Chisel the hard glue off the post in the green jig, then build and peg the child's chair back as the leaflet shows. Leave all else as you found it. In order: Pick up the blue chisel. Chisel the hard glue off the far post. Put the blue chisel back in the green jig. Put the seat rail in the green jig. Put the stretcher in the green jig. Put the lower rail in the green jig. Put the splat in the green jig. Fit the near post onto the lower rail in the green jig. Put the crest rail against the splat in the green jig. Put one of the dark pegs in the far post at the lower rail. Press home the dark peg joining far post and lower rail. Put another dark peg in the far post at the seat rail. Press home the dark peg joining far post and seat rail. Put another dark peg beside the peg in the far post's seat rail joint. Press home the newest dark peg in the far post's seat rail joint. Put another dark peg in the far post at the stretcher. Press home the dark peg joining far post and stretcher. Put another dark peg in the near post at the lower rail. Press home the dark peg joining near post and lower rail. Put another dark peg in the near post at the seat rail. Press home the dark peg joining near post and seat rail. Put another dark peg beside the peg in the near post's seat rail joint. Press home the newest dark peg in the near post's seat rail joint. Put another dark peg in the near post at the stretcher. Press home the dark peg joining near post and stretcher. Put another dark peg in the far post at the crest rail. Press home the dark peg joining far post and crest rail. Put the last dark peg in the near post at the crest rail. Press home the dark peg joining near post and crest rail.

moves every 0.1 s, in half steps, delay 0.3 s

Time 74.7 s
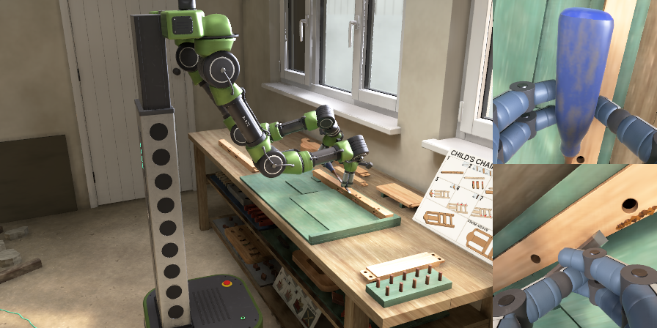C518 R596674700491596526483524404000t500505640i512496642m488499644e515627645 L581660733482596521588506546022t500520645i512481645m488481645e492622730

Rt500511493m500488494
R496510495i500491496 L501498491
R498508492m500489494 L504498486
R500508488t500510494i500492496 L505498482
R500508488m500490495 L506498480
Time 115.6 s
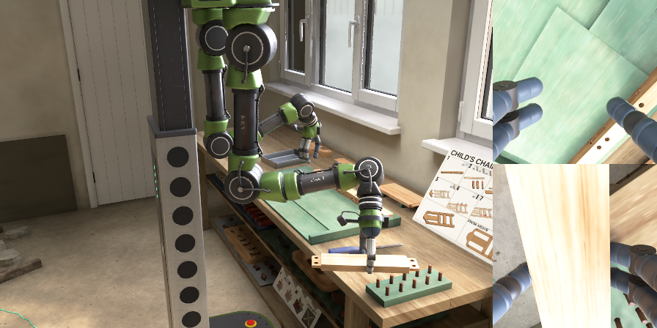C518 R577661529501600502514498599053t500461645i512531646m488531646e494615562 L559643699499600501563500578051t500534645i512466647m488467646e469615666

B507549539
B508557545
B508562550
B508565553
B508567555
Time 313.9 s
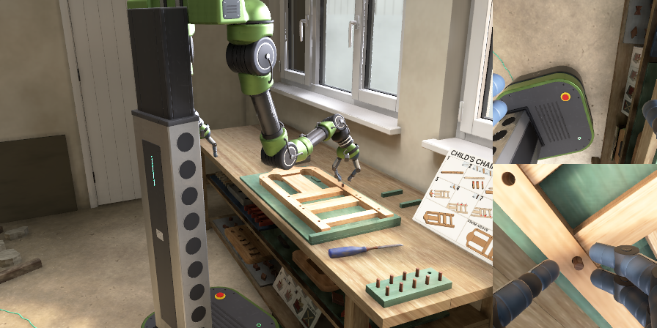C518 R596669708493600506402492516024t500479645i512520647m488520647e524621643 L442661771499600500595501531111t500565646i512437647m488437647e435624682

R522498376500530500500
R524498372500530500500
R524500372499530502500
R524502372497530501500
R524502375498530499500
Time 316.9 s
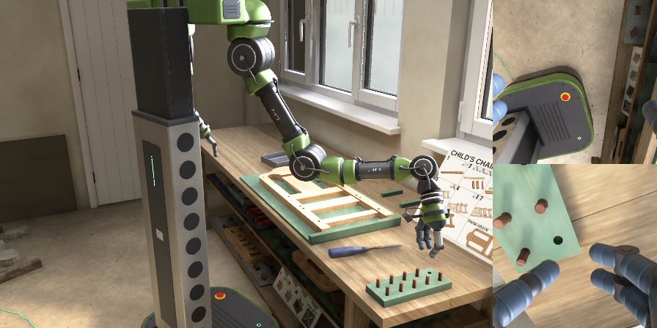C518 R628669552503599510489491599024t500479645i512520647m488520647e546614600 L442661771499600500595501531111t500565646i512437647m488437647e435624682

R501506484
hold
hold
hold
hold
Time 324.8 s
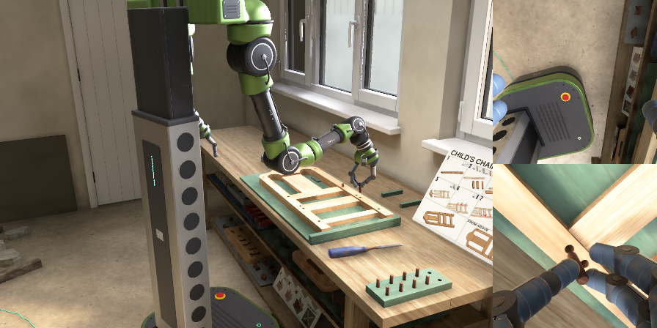C518 R607667683487599504404487524005t500495644i512520647m488514647e526622636 L442661771499600500595501531111t500565646i512437647m488437647e435624682

hold
R500498500501500498500
hold
hold
R498500499502500501500
R499500497503500502500
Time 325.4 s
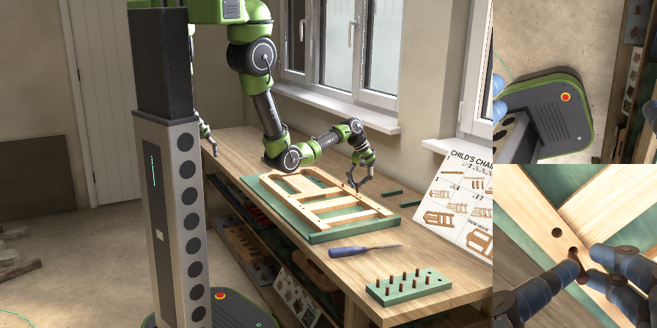C518 R606669687487599503403486520005t500495644i512520647m488514647e527622638 L442661771499600500595501531111t500565646i512437647m488437647e435624682

R498502496507500504500
R498502496508500505500
R498504496510500507500
R499504497510500507500
R498504496510500507500
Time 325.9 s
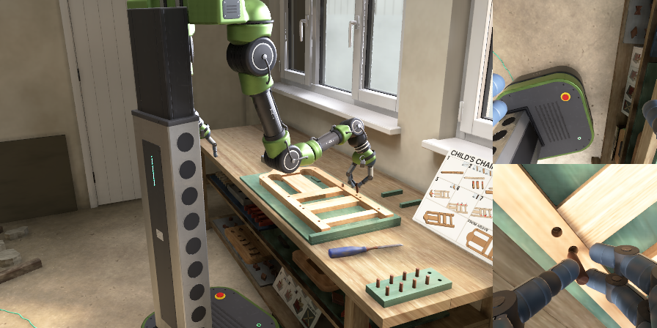C518 R606669687486599506403485519005t500495644i512520647m488514647e527622638 L442661771499600500595501531111t500565646i512437647m488437647e435624682

R498504496510500507500
R498504496508500505500
R499504497507500504500
hold
hold
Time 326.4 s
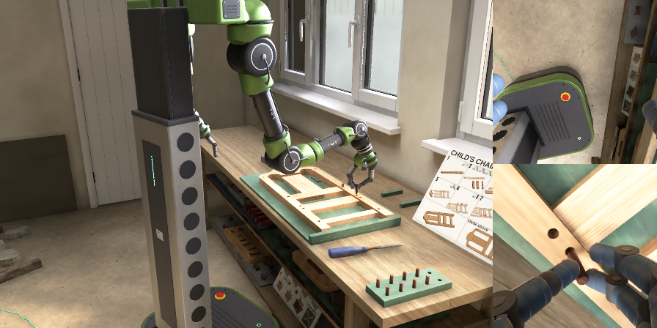C518 R605670687481597512404479518005t500495644i512520647m488514647e527622636 L442661771499600500595501531111t500565646i512437647m488437647e435624682

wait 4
R499500497
hold
hold
hold
R498500499499500502500
hold
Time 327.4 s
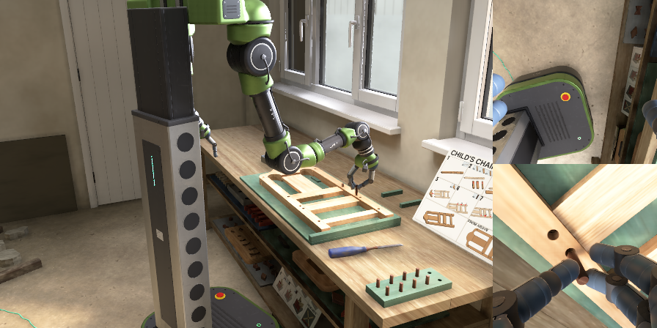C518 R606671687479597515404477518005t500495644i512520647m488514647e527622636 L442661771499600500595501531111t500565646i512437647m488437647e435624682

R499502502
R499504502
R498504499
R498504499
R498506499
R498506499
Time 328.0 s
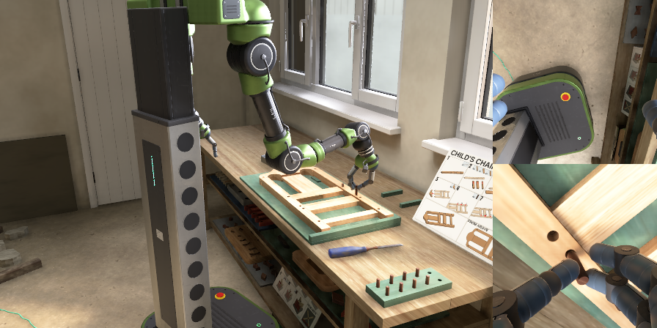C518 R606671687478597514405476518005t500495644i512520647m488514647e528622636 L442661771499600500595501531111t500565646i512437647m488437647e435624682

R497506501
R497504501
hold
hold
R498500499
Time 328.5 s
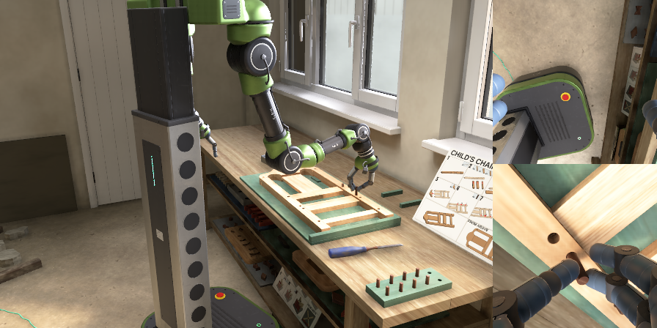C518 R605673687478597514405476518005t500495644i512520647m488514647e528622636 L442661771499600500595501531111t500565646i512437647m488437647e435624682

hold
hold
R500502500
R501504498
R499506497
R499508497
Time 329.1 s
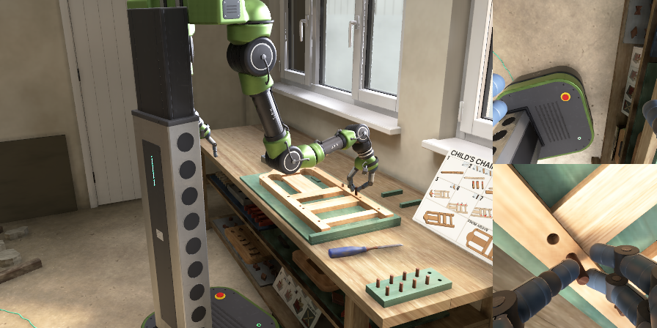C518 R605673687479597514405476518005t500495644i512520647m488514647e528622636 L442661771499600500595501531111t500565646i512437647m488437647e435624682

R498510499
R498510499
R498508499
R498506499
hold
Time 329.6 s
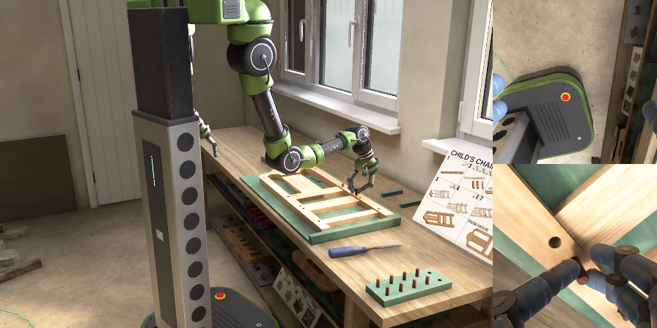C518 R606675687478597514405476518005t500495644i512520647m488514647e528622636 L442661771499600500595501531111t500565646i512437647m488437647e435624682

hold
hold
Rt500499500m500493498
Rm500498499
Ri500501500m500501500
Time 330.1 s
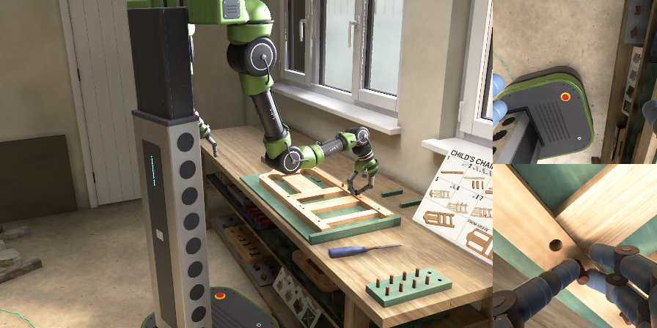C518 R606676687478597514405476518005t500495644i512520647m488514647e528622636 L442661771499600500595501531111t500565646i512437647m488437647e435624682

Rt500499500i500503500m500503500
R498494499t500498500i500504500m500504500
R498490499t500496500i500505500m500504500
R497482501t500488501i500505500m500505500
R497478501i500501500m500503499
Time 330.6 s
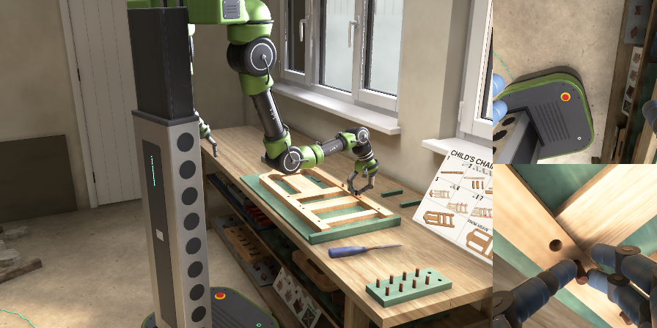C518 R605676687478597514405476518009t500493644i512521647m488516647e528622636 L442661771499600500595501531111t500565646i512437647m488437647e435624682

R493478503498500496500t500491501i500498500
R491480503495500492500i500495500
R484484506492500487500i500495500
R480488508489500483500t500499500
R477492509486500481500
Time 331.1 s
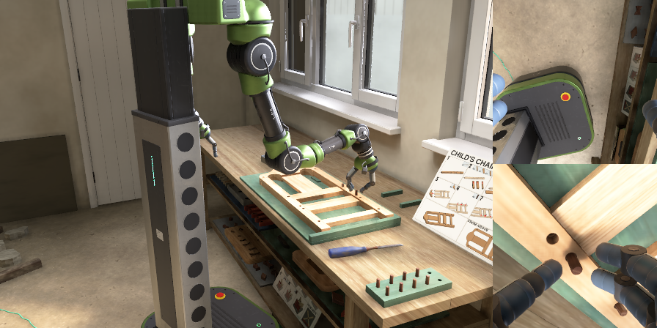C518 R605673687479597514404477518024t500481645i512525647m488520647e527622636 L442661771499600500595501531111t500565646i512437647m488437647e435624682

R477494509486500481500
R477494509486500481500
R477496509488500482500
R481498507492500487500
R488500504494500491500
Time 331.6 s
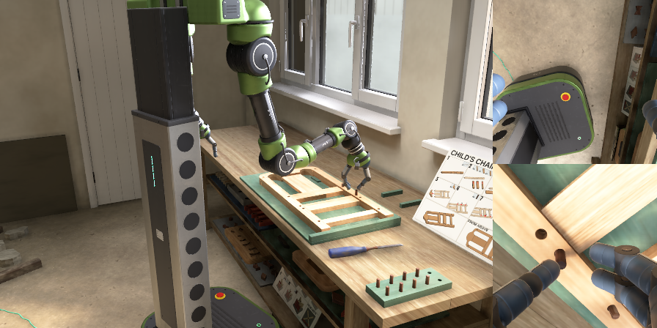C518 R601671689491599505402491519024t500479645i512520647m488520646e522623636 L442661771499600500595501531111t500565646i512437647m488437647e435624682

hold
R497500501499500497500
hold
hold
R498498499
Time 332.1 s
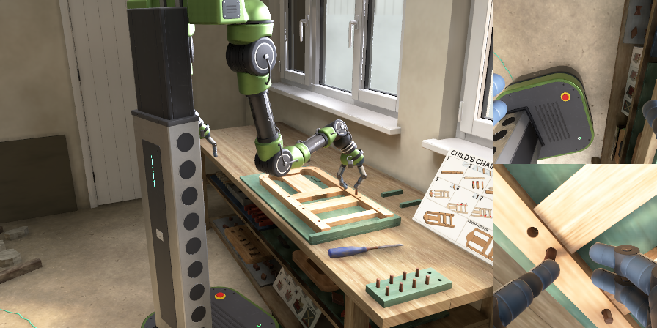C518 R599671690499600500402499520024t500479645i512520647m488520646e519624635 L442661771499600500595501531111t500565646i512437647m488437647e435624682

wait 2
R503502499
hold
R503504499
R501506498
R499508497
R499510497
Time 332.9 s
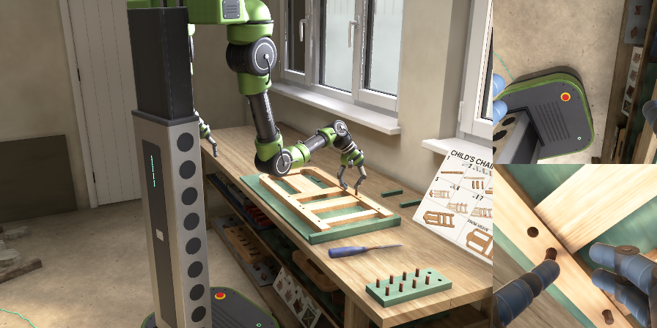C518 R599671690500600500402500520024t500479645i512520647m488520646e519624635 L442661771499600500595501531111t500565646i512437647m488437647e435624682

R497514498
R497516498
R497520498t500498501
R497522498
R498524496
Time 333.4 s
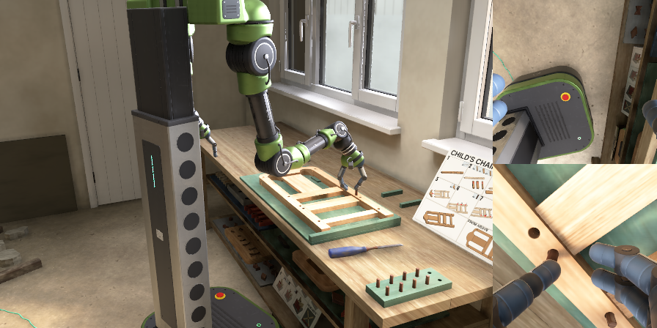C518 R600672690500600500402500520023t500480645i512520647m488520646e519624635 L442661771499600500595501531111t500565646i512437647m488437647e435624682

R498524496t500497502
R497520498t500496502
hold
Rt500494503
Rt500494503
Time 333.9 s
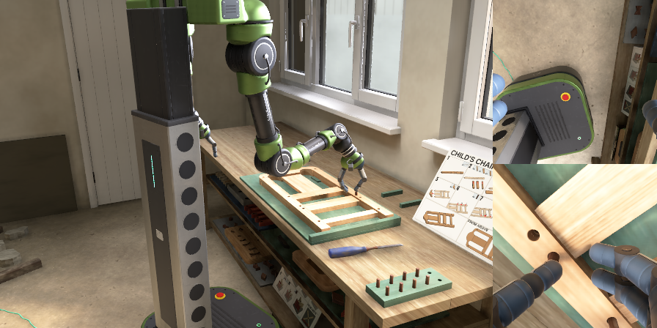C518 R600674690501600500402501520021t500482644i512520647m488520646e519624635 L442661771499600500595501531111t500565646i512437647m488437647e435624682

R497520498t500493503
hold
Rt500492503
R497516498t500492504
R495502497t500491504
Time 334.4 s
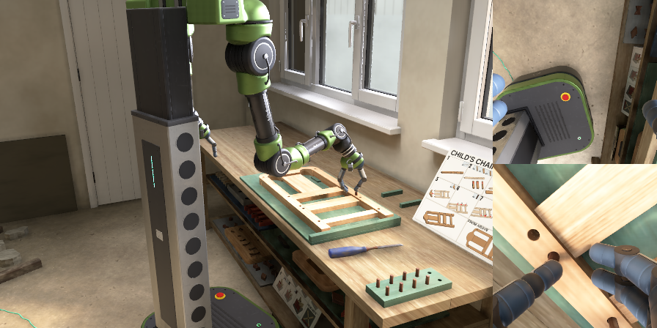C518 R600674690502600500402502520022t500481644i512520647m488520646e518624635 L442661771499600500595501531111t500565646i512437647m488437647e435624682

R496484495499502504500
R498470477501508503500
R503456454501514503500
R505458422503522502500t500503498
R509468396503530502500t500506497
